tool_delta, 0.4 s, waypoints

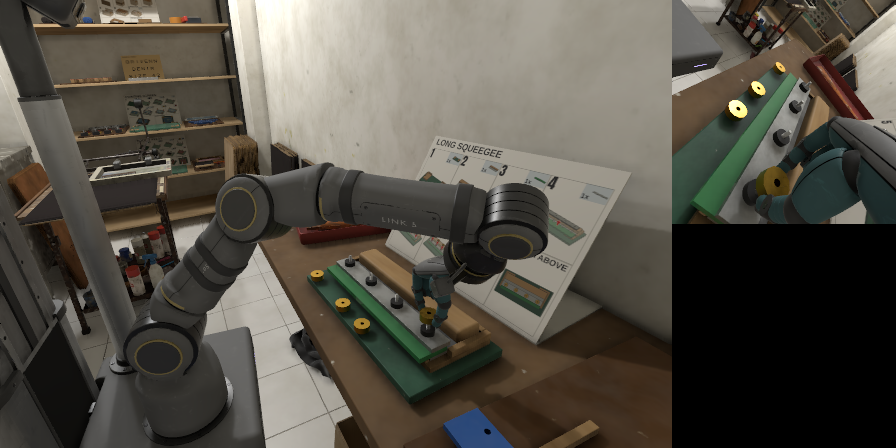R 124 343 430, 0 100 0, -38 0 92, 13, tips 13 22 104, 13 56 105, 6 38 52. Base. Camera 1280, -2 40 91, 100 5 0

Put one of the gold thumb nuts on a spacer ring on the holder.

R499501504500500500487t501509498i501492498m500500500
